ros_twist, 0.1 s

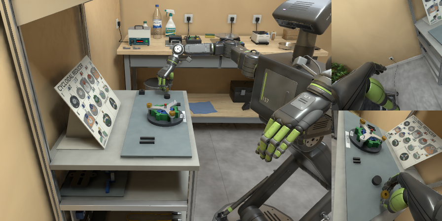R 313 -596 47, -1 -1 -100, 90 43 -1, 19, tips 15 29 124, 24 63 126, 7 63 125, -10 41 57, -22 41 51. L 349 304 261, 0 0 -100, -100 -1 0, 96, tips 15 12 123, 21 -106 124, 4 -106 125, -13 -107 122, -28 -104 102. Base. Camera 781 691 618, -30 -83 -46, -94 34 1

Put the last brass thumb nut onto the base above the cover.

right_twist: {linear: {x: 0.033, y: 0.201, z: 0.084}, angular: {x: 0.04, y: 0.00, z: 1.00}}
right_gripper: {position: 0.004}
right_thumb: {thumb_x: 0.000, thumb_y: 0.000, thumb_z: 0.000}
right_index: {index_x: 0.000, index_y: 0.000, index_z: 0.000}
right_middle: {middle_x: 0.000, middle_y: 0.000, middle_z: 0.000}
right_ring: {ring_x: 0.000, ring_y: 0.000, ring_z: 0.000}
right_little: {little_x: 0.000, little_y: 0.000, little_z: 0.000}
left_twist: {linear: {x: 0.000, y: 0.000, z: 0.000}, angular: {x: 0.00, y: 0.00, z: 0.00}}
left_gripper: {position: 0.096}
left_thumb: {thumb_x: 0.000, thumb_y: 0.000, thumb_z: 0.000}
left_index: {index_x: 0.000, index_y: 0.000, index_z: 0.000}
left_middle: {middle_x: 0.000, middle_y: 0.000, middle_z: 0.000}
left_ring: {ring_x: 0.000, ring_y: 0.000, ring_z: 0.000}
left_little: {little_x: 0.000, little_y: 0.000, little_z: 0.000}
cmd_vel: {linear: {x: 0.000, y: 0.000}, angular: {z: 0.00}}
